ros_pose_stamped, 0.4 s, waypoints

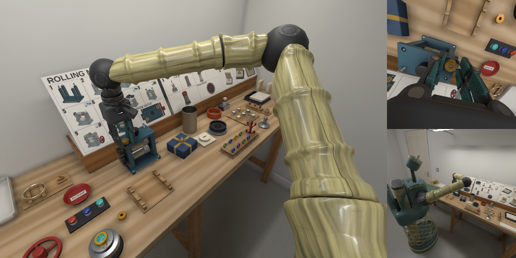R 692 -37 166, 0 0 -100, -34 94 0, 33. Base. Head -26 35. Camera 129 -39 568, 73 -35 -58, -44 -90 0
pose: {position: {x: 0.6917, y: -0.0372, z: 0.1658}, orientation: {x: -0.171, y: 0.985, z: 0.001, w: 0.001}}
gripper: {position: 0.0332}
base: {forward: 0.0000, left: 0.0000, turn_left: 0.000}
head: {pan: -0.451, tilt: 0.618}

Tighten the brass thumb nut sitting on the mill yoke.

pose: {position: {x: 0.6920, y: -0.0377, z: 0.1651}, orientation: {x: -0.196, y: 0.981, z: 0.001, w: 0.000}}
head: {pan: -0.449, tilt: 0.618}
